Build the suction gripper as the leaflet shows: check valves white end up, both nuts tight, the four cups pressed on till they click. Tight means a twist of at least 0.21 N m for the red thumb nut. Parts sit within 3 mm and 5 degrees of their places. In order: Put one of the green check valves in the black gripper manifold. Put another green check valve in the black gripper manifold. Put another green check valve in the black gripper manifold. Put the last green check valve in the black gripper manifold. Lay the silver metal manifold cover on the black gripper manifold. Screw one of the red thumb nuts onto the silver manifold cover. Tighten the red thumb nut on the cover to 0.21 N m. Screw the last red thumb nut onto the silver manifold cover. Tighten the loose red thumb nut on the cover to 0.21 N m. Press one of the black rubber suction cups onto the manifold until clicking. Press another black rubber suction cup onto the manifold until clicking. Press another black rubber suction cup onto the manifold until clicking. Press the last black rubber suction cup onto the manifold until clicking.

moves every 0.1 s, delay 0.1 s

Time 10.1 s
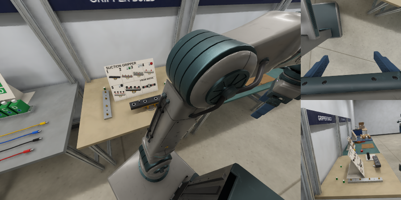C547 R603577311501600500574500567110e519522286

hold
R496499502
R490498506500500500494
R479501514
R466507522499500499495
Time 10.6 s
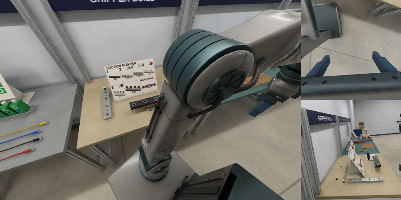C547 R601577313501600500574500567104e517522286

R457511527
R454512529499500499495
R455513529499500499500
R455513529498499499496
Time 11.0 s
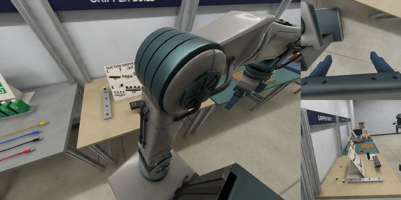C547 R581582325503600498574500567094e504521282

R454513529
R454514529499500499495
R455515530
R454514531499500500495
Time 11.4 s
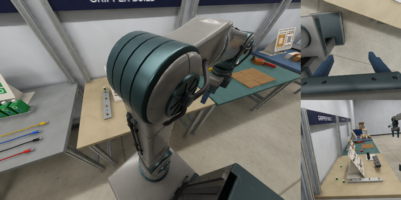C547 R565587336504600496574500568085e499521279

R455514531499499500500e493500501
R454514530499499499495e494500503
R454514529
R454514529499500499496
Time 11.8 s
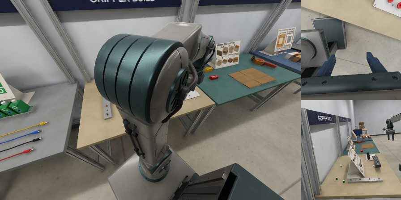C547 R543594350506600494573500568075e496521279

R454513530
R453513530499500500495
R453514529499500500500
R454515529499499499495
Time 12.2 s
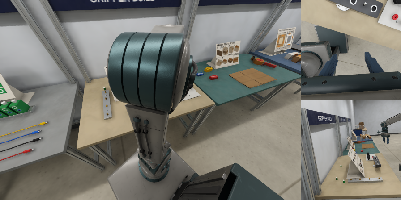C547 R526599361507599492573500568066e498521282

R454515531
R453514531500500499495
R454514531499500499500
R454514530499500500495
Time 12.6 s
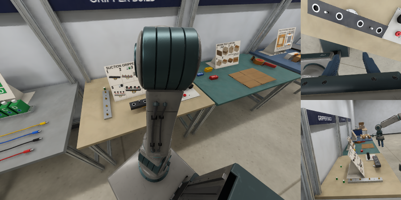C547 R505606375509599491573499568056e506522297

R454515530499500500500e515511543
R454514529499500499496e512514545
R455514530
R454514530500499500494
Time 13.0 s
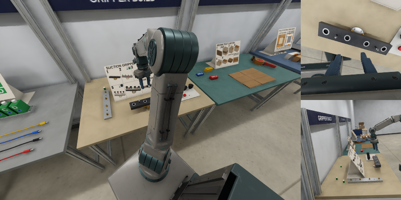C547 R488611386510599489573500568047e510526311

R453515529500499499500
R454515528499500499495
R455515528499500499500
R457515528499500499500
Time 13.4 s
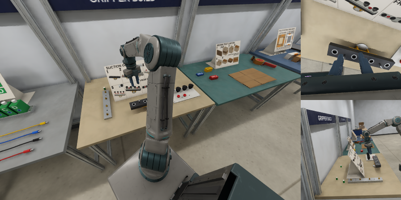C547 R467618400512598487573500569036e505538335

R465515523
R477513516
R489508508
hold
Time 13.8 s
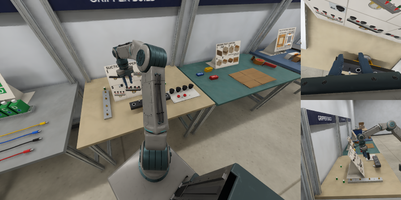C547 R456623407513598487573500569036e498545345

hold
hold
hold
hold
